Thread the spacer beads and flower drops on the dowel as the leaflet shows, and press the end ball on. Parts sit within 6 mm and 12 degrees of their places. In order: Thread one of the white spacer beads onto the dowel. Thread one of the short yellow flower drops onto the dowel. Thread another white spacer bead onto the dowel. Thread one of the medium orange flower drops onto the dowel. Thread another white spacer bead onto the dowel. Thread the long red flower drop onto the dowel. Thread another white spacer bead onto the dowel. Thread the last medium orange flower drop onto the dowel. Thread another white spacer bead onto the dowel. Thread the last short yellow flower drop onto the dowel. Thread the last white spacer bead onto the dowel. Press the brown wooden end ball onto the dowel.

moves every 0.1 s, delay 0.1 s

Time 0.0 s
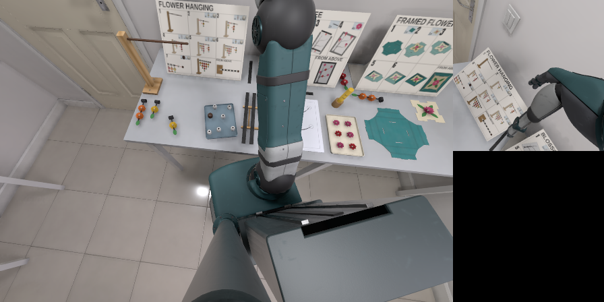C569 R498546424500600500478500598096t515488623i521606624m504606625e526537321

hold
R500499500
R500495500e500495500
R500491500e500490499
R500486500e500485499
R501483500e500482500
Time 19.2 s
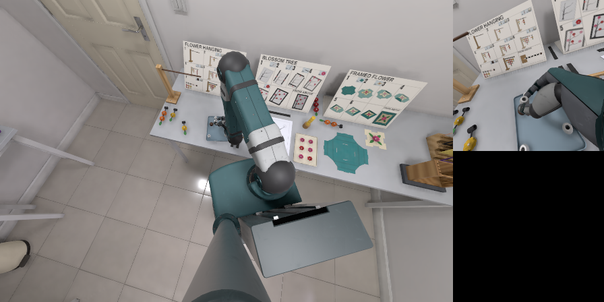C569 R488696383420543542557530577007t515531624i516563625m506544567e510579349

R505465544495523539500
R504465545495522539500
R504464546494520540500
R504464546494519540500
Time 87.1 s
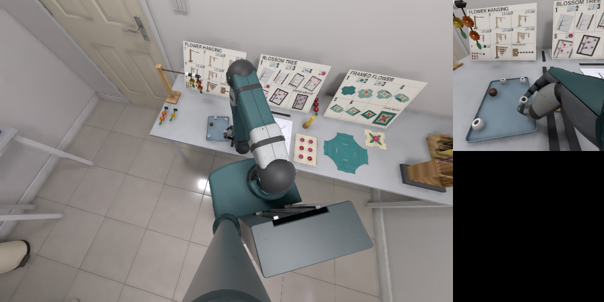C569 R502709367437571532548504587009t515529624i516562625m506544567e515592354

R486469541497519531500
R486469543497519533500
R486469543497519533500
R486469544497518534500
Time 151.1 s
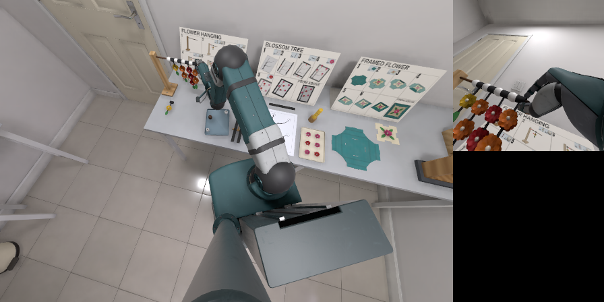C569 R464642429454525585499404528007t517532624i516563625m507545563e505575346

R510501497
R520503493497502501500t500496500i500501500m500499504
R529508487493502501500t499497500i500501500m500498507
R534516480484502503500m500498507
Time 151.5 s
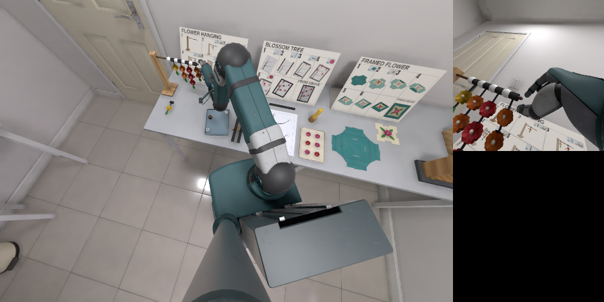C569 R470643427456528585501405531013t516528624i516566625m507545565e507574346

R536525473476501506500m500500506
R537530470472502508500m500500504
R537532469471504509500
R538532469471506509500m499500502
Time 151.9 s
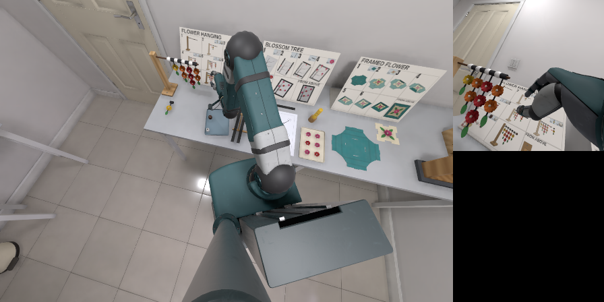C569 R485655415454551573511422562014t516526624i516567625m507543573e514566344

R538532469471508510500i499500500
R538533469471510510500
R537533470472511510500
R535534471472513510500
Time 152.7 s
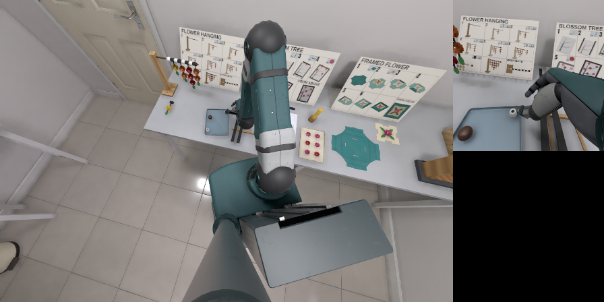C569 R510687391448578535547492588014t516526624i515567625m506543574e526563345

R496514504
R498506502
hold
hold
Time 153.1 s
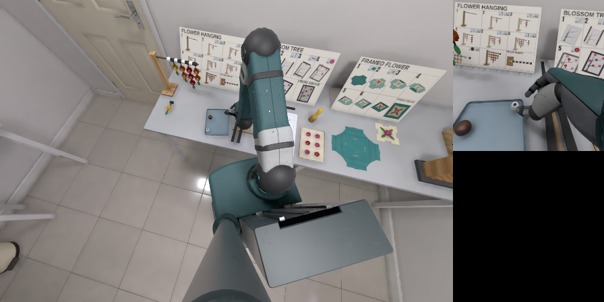C569 R508691392448579533547493588014t516526624i515567625m506543574e525566347

R500499500500500500500
hold
hold
R499502501
R497505502500499500500
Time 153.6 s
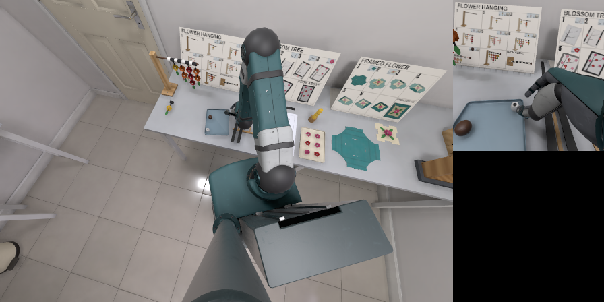C569 R508691392448579533546493588014t516526624i515567625m506543574e525566347

R494509503
R492512505500498500500
R490514506500498500500
R491514505500498500500
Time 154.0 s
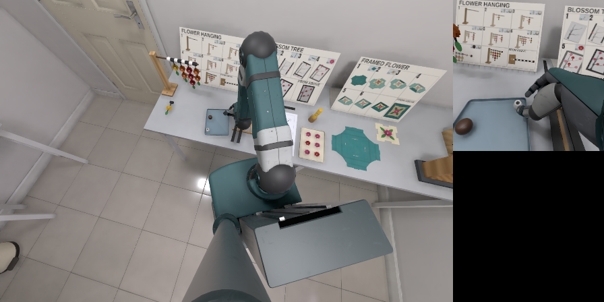C569 R506695393448579532545493589014t516526624i515567625m506543574e523569349

R494510504
R496506503500499500500
hold
hold
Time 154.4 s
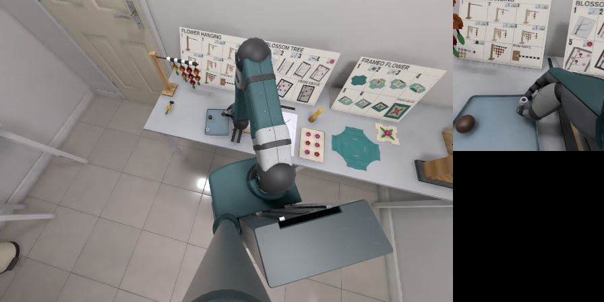C569 R503699395447579531543493590014t516526624i515567625m506543574e521574350

hold
Rt499505500i500496500
R499500499
Ri500496500
Rt500504500i500496500
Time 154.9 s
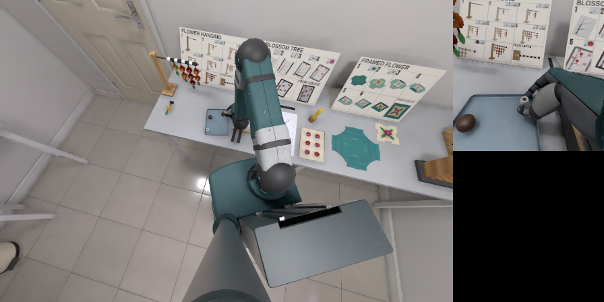C569 R503700395447579531543493590009t515530624i515565625m506543574e521574350

Rt500501500i500499500
Rt501504499i501496499m500500499
Rt501505498i501495498m500500497
Rt501506498i501494498
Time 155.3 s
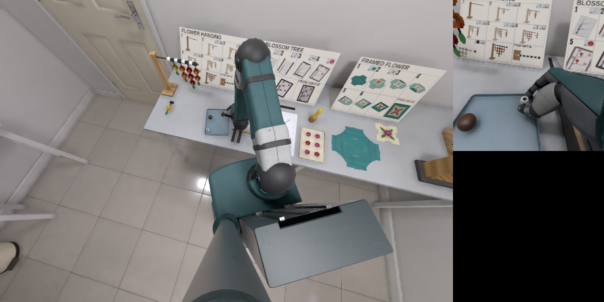C569 R503700395447579531543493590007t515531624i516564625m506543573e521574350

Rt500506499i500495499m500500497
Rm500500497
R500498500m500500497
R500494500m500500497
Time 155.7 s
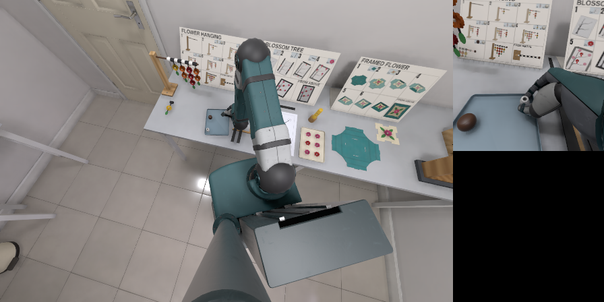C569 R503699395447579531543493590007t515532625i515563625m506544569e521574350

R500488500
R499478502500503504500
R496468506500506510500
R492464512500512520500
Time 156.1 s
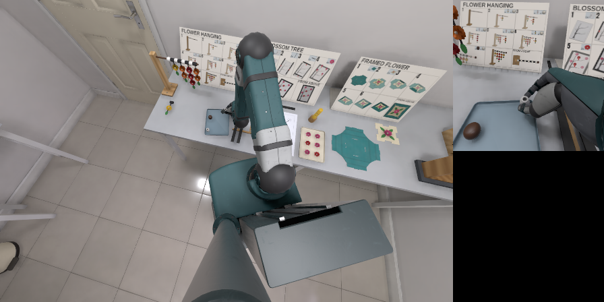C569 R502690396443575534547496588007t515532625i515563625m506544567e522566346

R488463519501517530500
R485464522500519536500
R485464523499519539500
R485464523499518540500
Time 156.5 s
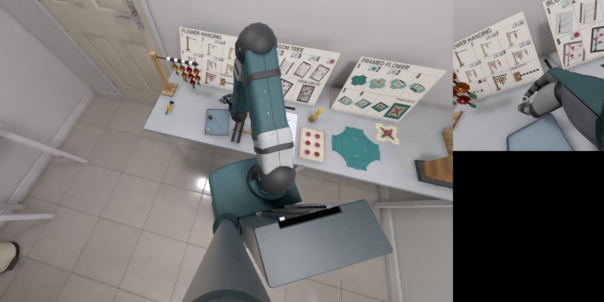C569 R495673405425541552564525573007t515532625i515563625m506544567e520560342

R484464523498516540500
R483464524497514540500
R483464524497513540500
R482464524496511541500
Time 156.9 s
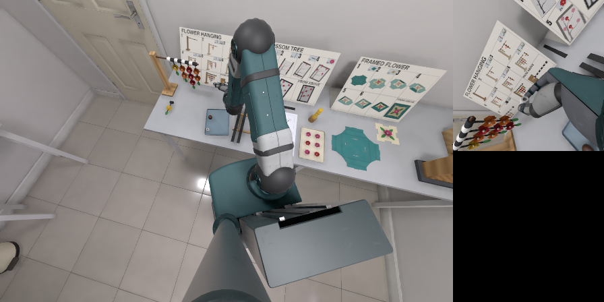C569 R489658415425503566555559559007t515532625i515563625m506544567e518557340

R480467523496509539500
R475474519496505530500
R472483516497501519500
R476492510499499509500
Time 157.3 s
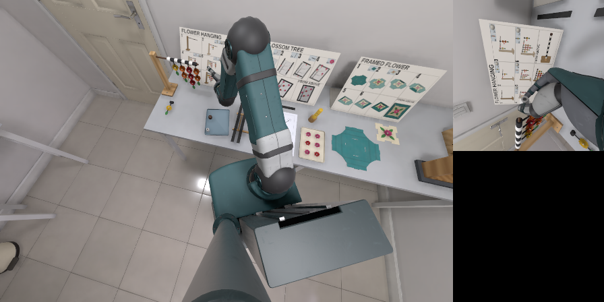C569 R480644425439472575525582551007t515532625i515563625m506544567e514555337

R485498505499498503500
R493499502
R498499500
hold
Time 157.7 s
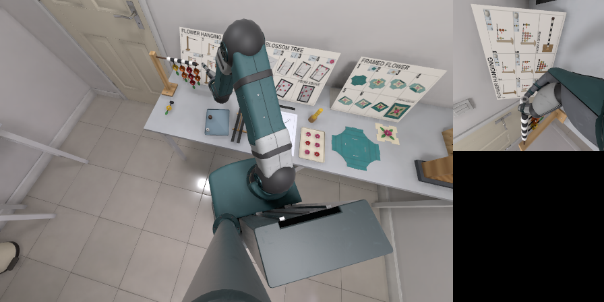C569 R474643427440470574520584550007t515532625i515563625m506544567e512556337

hold
R496501501503499499500
R492501502506498498500
R492501503506498498500
R493501502504499499500
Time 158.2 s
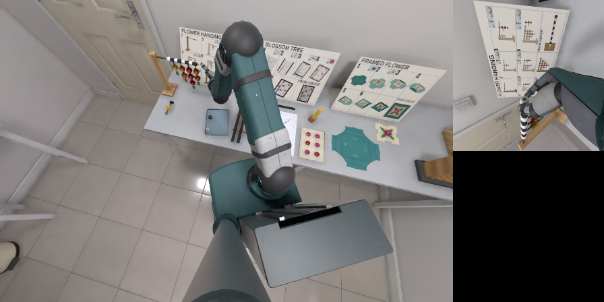C569 R473643427438468572520582554007t515532625i515563625m506544567e511557338

R493500502502499499500
R492500502
R492500502500499500500
R491500502500499500500
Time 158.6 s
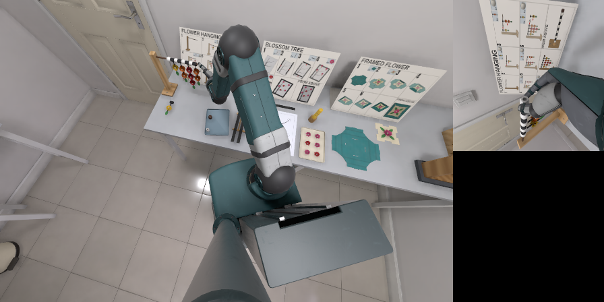C569 R469643428436466569520579557007t515532625i515563625m506544567e509560339

R490500503500499500500
R488500504500498500500
R488500503
R489500503
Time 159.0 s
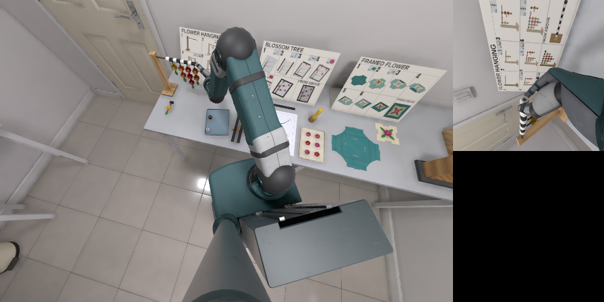C569 R465643429435466568519579558007t515531625i515563625m506544567e508561339

R494500501499499500500
R498500500
R500500500500500500500
hold
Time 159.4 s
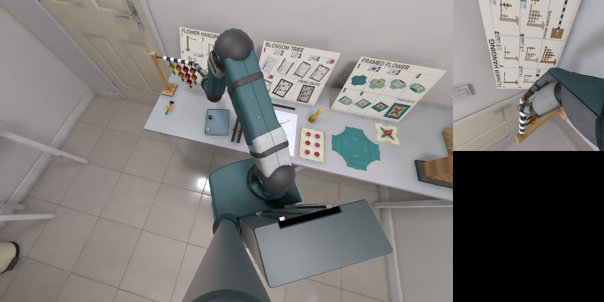C569 R462643430434467567518580558007t515531625i515563625m506544567e507561338

hold
Rt501504499i501496499m500500499
Rt500501500i500499500
Rt500499500i500501500m500500501
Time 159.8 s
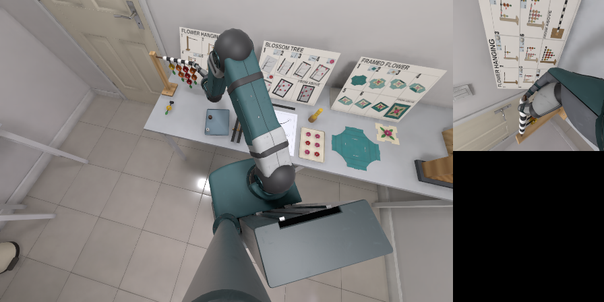C569 R462643430434467567518580558007t515531625i515563625m506544567e507561339

Rt500497500i500503500m500500501
Rt500495500i500505500
Rt500494500i500505500m500500502
Rt500496500i499502500m500499504
hold
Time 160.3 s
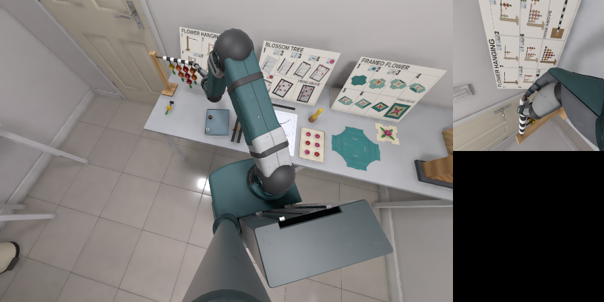C569 R462643430434467567518580558015t515525625i515569626m506544568e507561339

Rm500499503
R501500500m500500502
R502500500t500501500m500500502
R505500499500501500500m500501502
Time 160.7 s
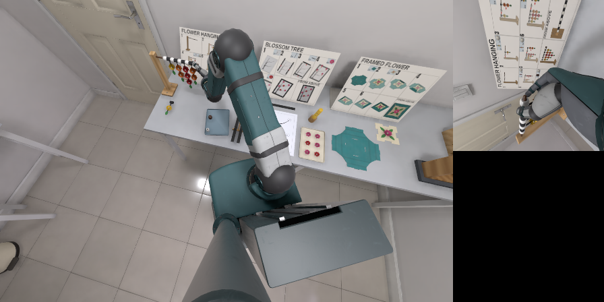C569 R462643430434467567518580558016t515525625i515569626m506542572e507561339

R509500497
R518502491500502497500
R523505485501501493500m500501501
R514512474503496481500
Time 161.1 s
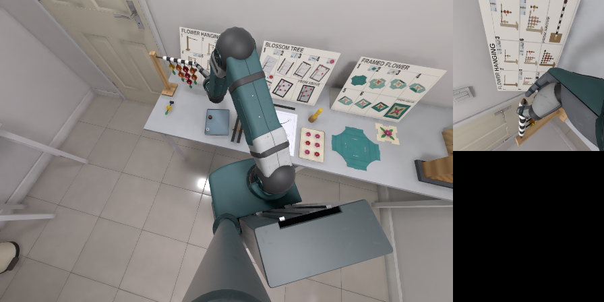C569 R468644427434469568522579557015t515526625i515569626m506543573e509559338

R499521466505491470500
R484525471505486464500
R473527483505483463500
R465528494506481464500
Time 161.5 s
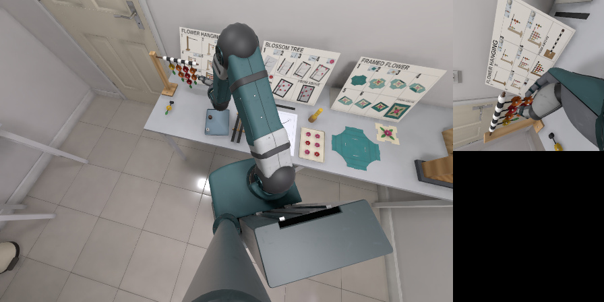C569 R467652416419493558542563565015t515526625i515568626m506543574e508557337

R460529500506480465500
R457529503506478466500
R456528505507477466500
R455528506507476467500
